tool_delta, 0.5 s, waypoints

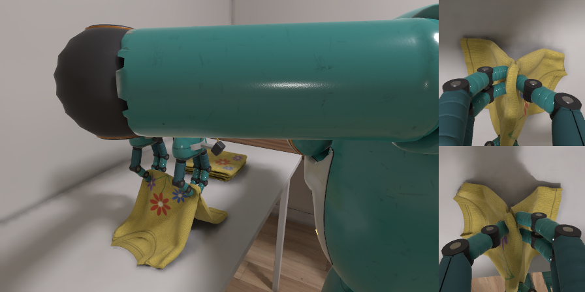R -177 317 599, 0 100 0, 54 0 84, 5, tips 0 -11 143, 12 11 145, -12 12 145. L -65 316 526, 0 100 0, -54 0 -84, 4, tips 0 10 143, 12 -11 145, -12 -10 145. Base. Camera 1229, 0 37 93, 100 1 0

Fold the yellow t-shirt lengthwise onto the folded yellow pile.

R500500473500500500495t500518491i500485494m500485494 L501499475500500500496t500483492i500514494m500514494 B500500500
